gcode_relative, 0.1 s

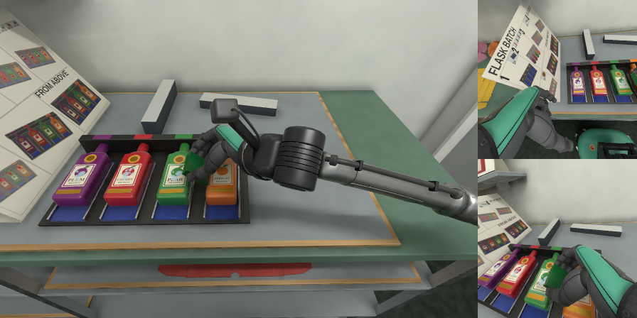R 455 75 87, 3 74 -68, 100 -1 3, 44, tips 16 17 124, 21 76 126, 4 76 125, -13 76 121, -28 73 110. L 307 386 213, -15 -47 -87, -88 -35 33, 59, tips 15 3 125, 15 -96 126, 6 -44 74, -10 -40 66, -21 -39 59. Base. Head -1 35. Camera 158 -2 393, 71 -2 -70, -2 -100 0

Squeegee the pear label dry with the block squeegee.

T1 G91 G1 X0.0 Y0.0 Z0.0 A0.0 B0.0 C0.0 S29.1
T2 G91 G1 X0.0 Y0.0 Z0.0 A0.0 B0.0 C0.0 S58.7
